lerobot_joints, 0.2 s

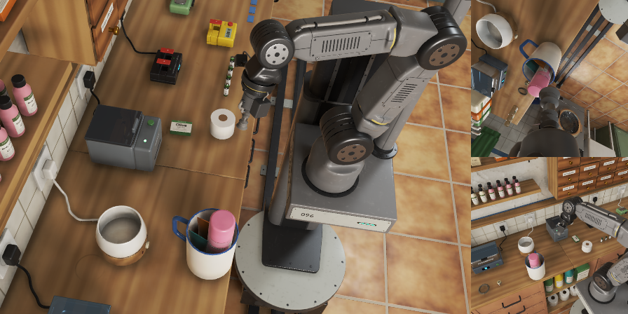R joints 77 -24 7 116 14 74 68, 208 -263 338, 26 -16 -95, -59 75 -29, 40. Torso joints 480. Camera 902 -267 1169, -59 0 -80, -12 99 9
{"j1.pos": 77.0, "j2.pos": -23.8, "j3.pos": 6.6, "j4.pos": 116.3, "j5.pos": 14.3, "j6.pos": 73.5, "j7.pos": 68.0, "grip.pos": 100, "t1.pos": 480.0}

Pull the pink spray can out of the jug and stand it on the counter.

{"j1.pos": 74.3, "j2.pos": -20.9, "j3.pos": 12.6, "j4.pos": 117.0, "j5.pos": 12.9, "j6.pos": 68.0, "j7.pos": 71.0, "grip.pos": 100, "t1.pos": 480.0}
